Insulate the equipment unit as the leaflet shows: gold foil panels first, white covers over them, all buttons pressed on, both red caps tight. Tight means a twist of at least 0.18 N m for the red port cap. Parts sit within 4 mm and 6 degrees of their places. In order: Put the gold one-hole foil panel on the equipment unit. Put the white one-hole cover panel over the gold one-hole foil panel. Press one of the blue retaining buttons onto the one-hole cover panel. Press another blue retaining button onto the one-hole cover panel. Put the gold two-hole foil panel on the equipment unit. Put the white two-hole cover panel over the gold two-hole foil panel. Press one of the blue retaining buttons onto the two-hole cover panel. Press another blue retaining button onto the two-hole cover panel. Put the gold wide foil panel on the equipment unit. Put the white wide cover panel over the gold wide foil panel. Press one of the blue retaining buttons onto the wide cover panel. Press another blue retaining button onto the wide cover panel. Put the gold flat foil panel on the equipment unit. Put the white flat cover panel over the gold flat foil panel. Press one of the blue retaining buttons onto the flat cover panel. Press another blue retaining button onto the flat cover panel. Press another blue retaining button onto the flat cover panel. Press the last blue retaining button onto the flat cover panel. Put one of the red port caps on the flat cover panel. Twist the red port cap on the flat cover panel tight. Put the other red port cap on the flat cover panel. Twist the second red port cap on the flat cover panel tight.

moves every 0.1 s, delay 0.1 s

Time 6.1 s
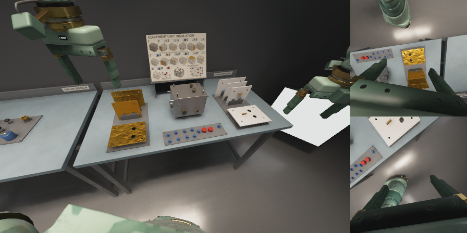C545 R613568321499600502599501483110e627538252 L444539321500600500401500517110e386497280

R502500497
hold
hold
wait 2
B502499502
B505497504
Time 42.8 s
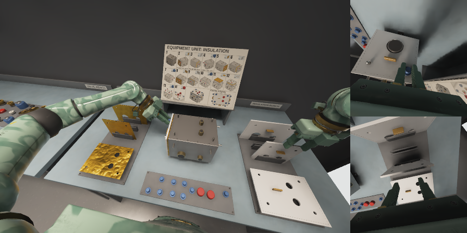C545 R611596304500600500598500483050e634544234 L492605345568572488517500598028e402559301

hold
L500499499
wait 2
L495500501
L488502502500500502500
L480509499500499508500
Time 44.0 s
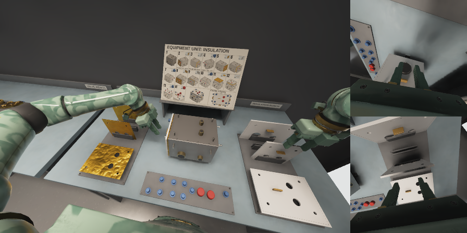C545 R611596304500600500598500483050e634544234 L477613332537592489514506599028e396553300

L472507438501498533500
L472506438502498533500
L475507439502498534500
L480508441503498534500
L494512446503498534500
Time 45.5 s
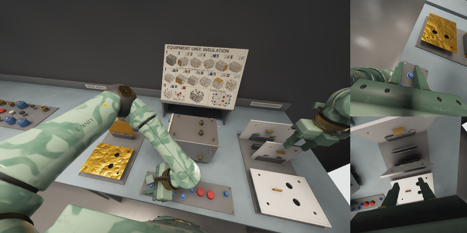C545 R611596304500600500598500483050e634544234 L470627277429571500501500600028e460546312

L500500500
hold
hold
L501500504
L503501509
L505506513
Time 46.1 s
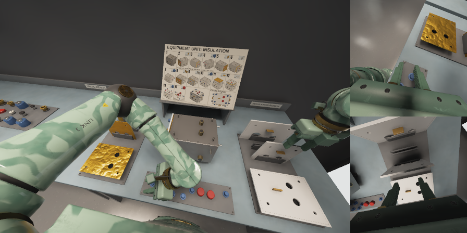C545 R611596304500600500598500483050e634544234 L471627279429571500501500600028e460546312

L505513514501500500500
L503518510
L502519505
L501514501
L500508500
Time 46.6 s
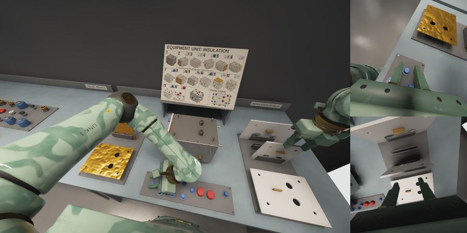C545 R611596304500600500598500483050e634544234 L472636283429570501500499600028e460552310

L500504500
hold
hold
L500499499500500500472
hold
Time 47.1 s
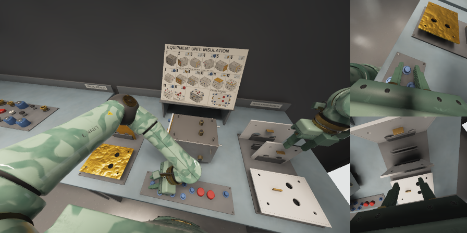C545 R611596304500600500598500483050e634544234 L472637284429571501501499600028e460553310

hold
hold
L499500500
hold
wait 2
L500495500
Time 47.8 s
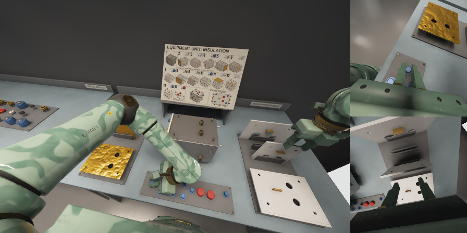C545 R611596304500600500598500483050e634544234 L472637284429571501501499600015e460553310

L499489499500500499500e495493503
L494482497499500493500e479488508
L488478497497501486500
L484479503495501476500
L486482511494501468500
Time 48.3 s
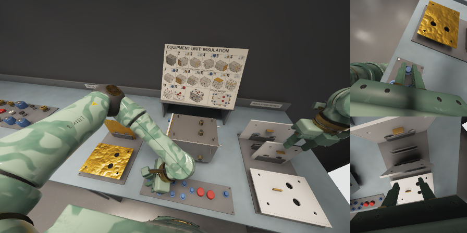C545 R611595304500600500598500483050e634544234 L469628283441581500502502600015e451548313

L494481524494502463500
L502477536494503461500
L506475542495503460500
L507474544497503459500
L512474544499502459500
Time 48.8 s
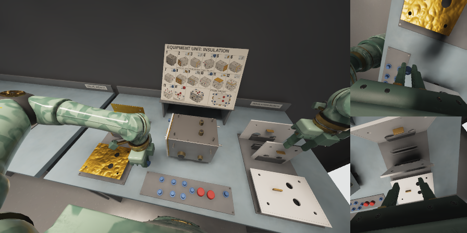C545 R611595304500600501598500483050e634543234 L469616299507599490510510599015e398546302

L517475544499502459500
L522479540499502463500
L524484534500501468500
L518490522501500478500
L510495511501499488500
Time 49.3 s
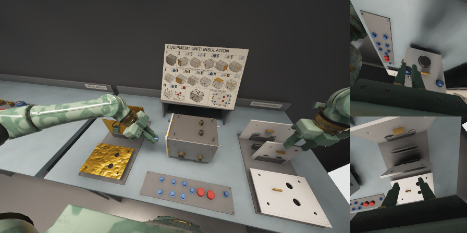C545 R611595304500600500598500483050e634543234 L478605319565575487518502598015e382551288

L505499504
L502500501
hold
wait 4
L501501499
hold
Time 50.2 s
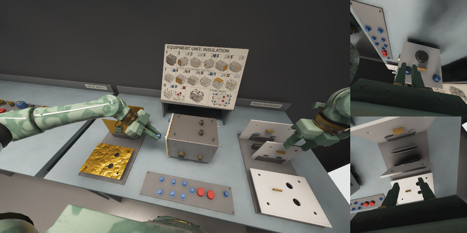C545 R611595304500600500598500483050e634544234 L480605321569571488517500598015e383553288

L500500499
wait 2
L501499500
L502499499
L504499499
L505499499500500501500
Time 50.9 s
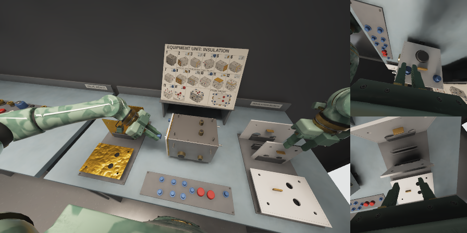C545 R611595304500600500598500483050e634544234 L481605321569571488517500598015e383553288

L505498499
L505498499500500501500
L505499499
L505499499
L505499499
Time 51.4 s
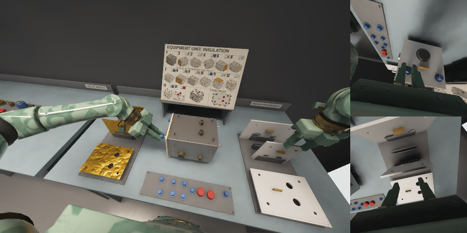C545 R611595304500600500598500483050e634544234 L484604321568572488518500598015e385553290

L505500499
L505500499
L506499499
L506499499
L506500499
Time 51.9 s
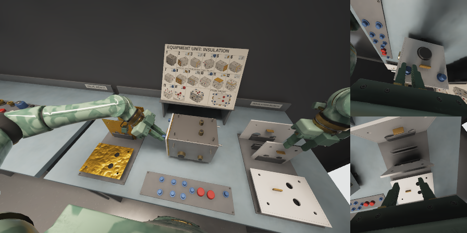C545 R611595304500600500598500483050e634544234 L486604320568572488517500598015e386554291

L505500499
L507500498
L508500498
L510500498
hold
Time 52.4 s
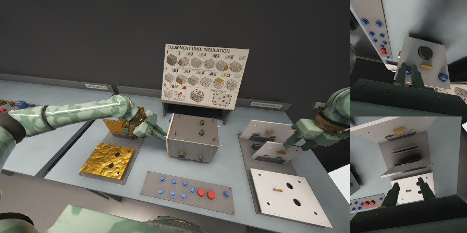C545 R612595304501600500598499483050e635544234 L488604320568572488517500598015e388554292

L502500500500500500500
L502500500500500499500
hold
hold
hold
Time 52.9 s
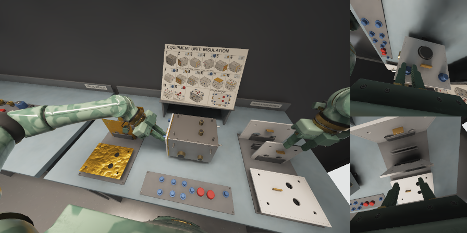C545 R611595304500600501598500483050e634544234 L488604320568573488517500598015e387554292

hold
L501500500500500500500
hold
hold
hold
L500500500
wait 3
L500500500500500500513
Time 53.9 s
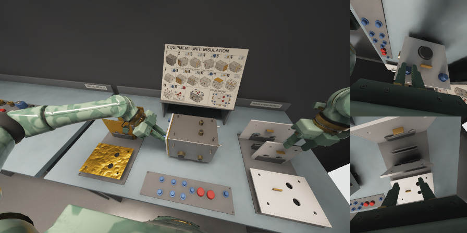C545 R611595304500600500598500483050e634544234 L487604320568572488517500598015e387554292

hold
hold
hold
L501499499500500499500
L497499500
L491499501500500500500
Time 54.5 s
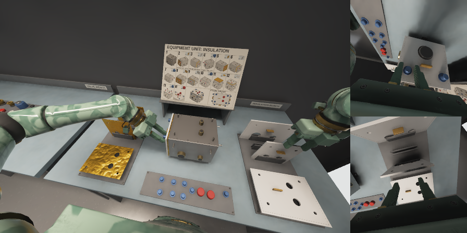C545 R611595304500600500598500483050e634544234 L488604320568572488517500598028e387554292

L479495504501500504500
L467489506502500508500
L455485510502500514500
L446484513503500519503
L441488519504500523500
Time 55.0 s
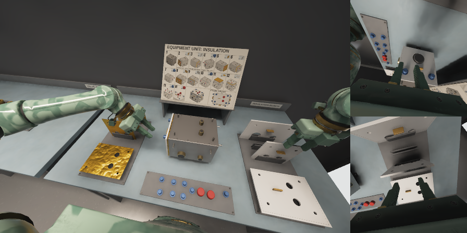C545 R611595304500600500598500483050e634544234 L471600324557582490517500599029e381548288

L439493524504500524500
L438496528504500524500
L438497530504500525500
L443497528504500523500e503488505
L451496524503500519500
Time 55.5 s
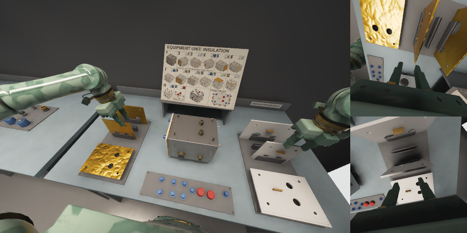C545 R611595304500600500598500483050e634543234 L438596337518598497517500599031e378540286

L466497516502500514500
L481499509501500508500
L492499504501500504500
hold
hold
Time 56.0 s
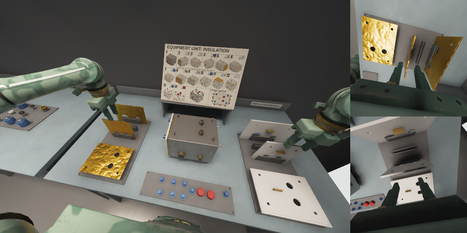C545 R611595304500600500598500483050e634543234 L425595344501600500517500599031e379537287

L500504500
L499509500500500501500
L499516500
L499521500500500501500
L500521500
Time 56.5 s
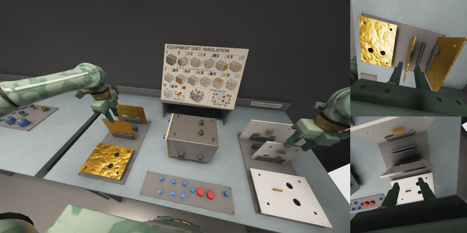C545 R611595304500600500598500483050e634543234 L425600344499600500517501599031e380538288

L500517499
L500510499
L499504500
L500501500
hold
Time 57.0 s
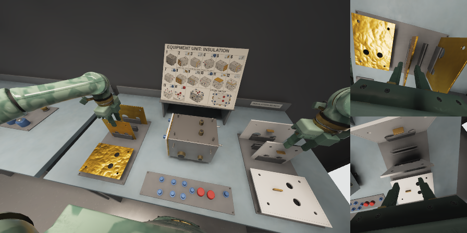C545 R611595304500600500598500483050e634543234 L425607344499600500517500598031e380541288

L500500499500500500469
hold
hold
hold
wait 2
L500495500
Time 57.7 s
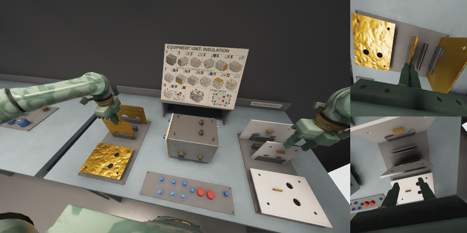C545 R611595304500600500598500483050e634543234 L425607344499600500517501598003e380541288

L500488500
L500473499
L501458499
L506448498500498500500
L513444496500495500500
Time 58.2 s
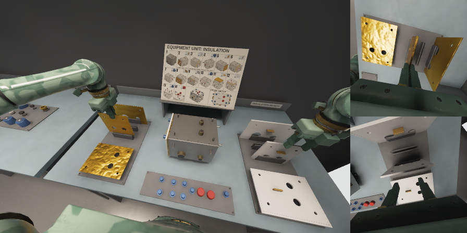C545 R611595304500600500598500483050e634543234 L426590344499600500516500599003e380536288

L526448493500491501500
L538454490499487500500
Re500499500 L547458487499484500500e522468518
L551459486500483500500
L552461486500483500500
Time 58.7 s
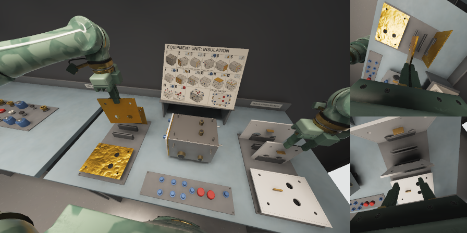C545 R611595304500600500598500483050e634543234 L446566338498600500491499600003e389520295

L552464486500482499500
L554472485500482499500
L558480485500483499500
L561489484500483499500
L563495484500482499500
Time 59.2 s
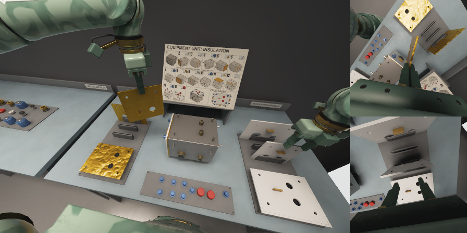C545 R611595304500600500598500483050e634543234 L477552331499600500459499591003e410504303

L563499484500482499500
L564499484500483499500
L564499484500483499500
L564499484500482499500
L564499484501482499500
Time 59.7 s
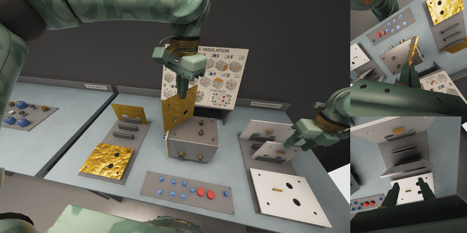C545 R611595304500600500598500483050e634543234 L511552322498600499431499573003e441496305

L564499485501483499500
L564498485501483499500e561510491
L564499485501483498500e560524493
L562502486501483498500e560531489
L557506488500482499500e558534482
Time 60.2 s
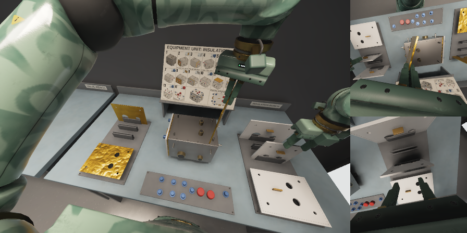C545 R611596304500600500598500483050e634543234 L542551315499600500413499550003e468499300

L541520493500482499500e543535487
L524536500501483499500e522533496
L507550509501486499500e503532508
L497559513500489499500e493532514
L492564514500494499500e490535516
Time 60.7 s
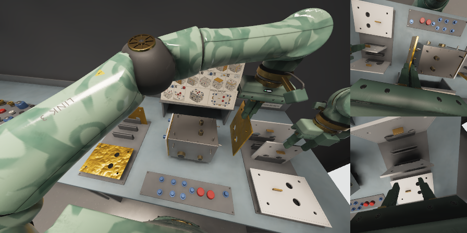C545 R611595304500600501598500483050e634543234 L557569314499600500402499522003e487517296

L492564514e491534512
L493556512500499499500e494531508
L493546510
L495530506501500500500
L497516503
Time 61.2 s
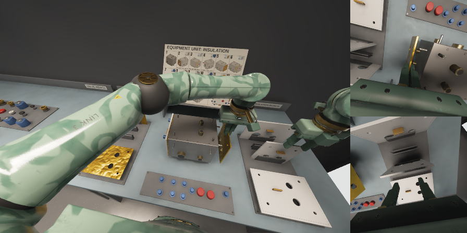C545 R611596304500600500598500483050e634543234 L553599320500600500402500518003e484535301

hold
hold
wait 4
L499499500
hold
hold
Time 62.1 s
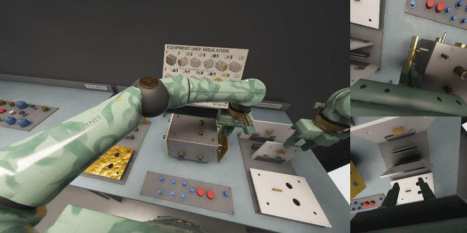C545 R611596304500600500598500483050e634543234 L553601321500600500402500518003e484536301

hold
L499499500
L498499500499500500500
L496499501
L494499501
L494499501
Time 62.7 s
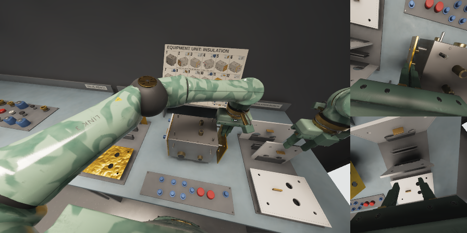C545 R611596304500600500598500483050e634543234 L552601321500600499402500518003e483536302

L495500500
L494500500
L494499500
L495499501
L495499500
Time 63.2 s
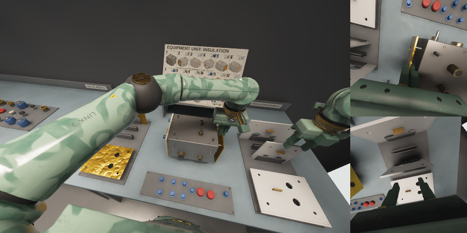C545 R611596304500600500598500483050e634543234 L549601322500600499402500518003e479535304

L496499500
hold
hold
hold
R499504500 L500500499500500500510
R499510501 L500499499500500500506
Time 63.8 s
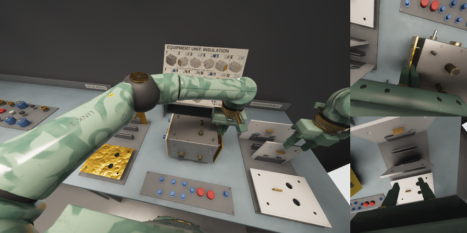C545 R611596304500600500598500483050e634543234 L548601322500600499402500518003e478535305

R500518502
R500524503501500501500 L498498500
R501528503 L499494500
R501530503 L500489500
R500525503 L501484499
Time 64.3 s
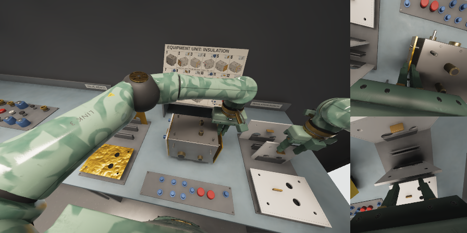C545 R612608306499600501598501482050e633549235 L548599322500600499402500518008e478534305

R500519503 L503481498
R500511502 L508485498
R500505501 L513493497
R500502500 L514505497
R500500499500500500460 L511515497
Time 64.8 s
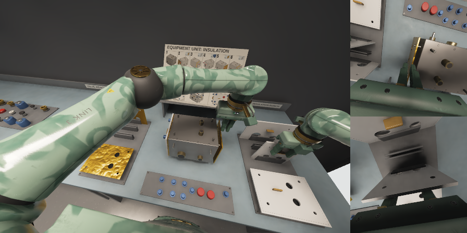C545 R612616307499600501598501482050e632551236 L551592321500600499402500518008e481531303

R499499500500500500460 L504519498
R499499500500500500460 L498519500
R499499500500500500490 L492515501
R500499500500500500490 L490508501
R500499500501500500490 L489503501
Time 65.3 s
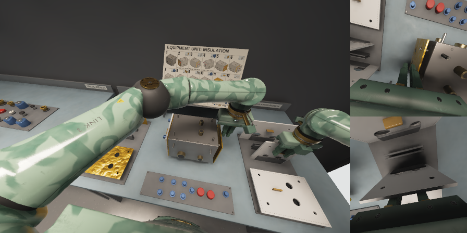C545 R612616307499600501598501482031e632551236 L552602321499600499402500518008e482537302

L491501501
L493500502
L496499501
L498499500
R500500500500500499500
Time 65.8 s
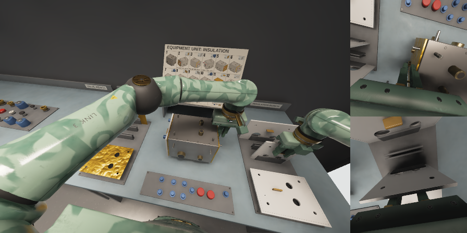C545 R612616307499600501598501483031e632551236 L549602322500600499402500518008e479537304

hold
hold
R499496500 L501498500
R499490500 L502494500
R500477500 L497484502
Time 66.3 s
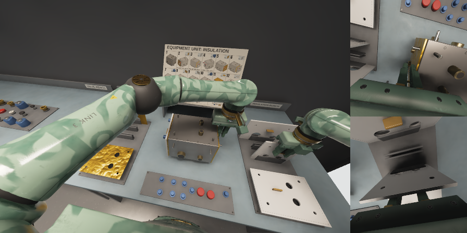C545 R612615307500600501598501483031e632551237 L549602322500600499402500518008e479537304

R500464500 L489474505500502500500
R497458500500497500500 L477462511500506500500
R492459500500493500500 L463452517501511501500
R480473503500485500500 L454454517500517501500
R473493506499477500500 L453468518500522501500
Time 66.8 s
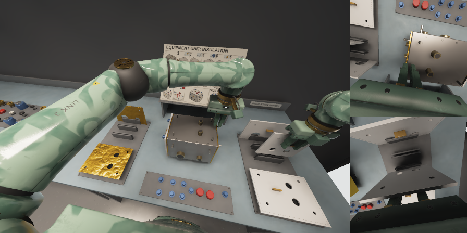C545 R610596307500600502600500490031e633545238 L538584327500600500404500529008e465526310

R466507510499470500500 L451485521500525501500
R458511511500465500500 L446498524499526501522
R452511511500464499500 L441507525499525500500
R450510511500464499500 L439510525500525500500
R451511511500463500500 L440511524500526501500
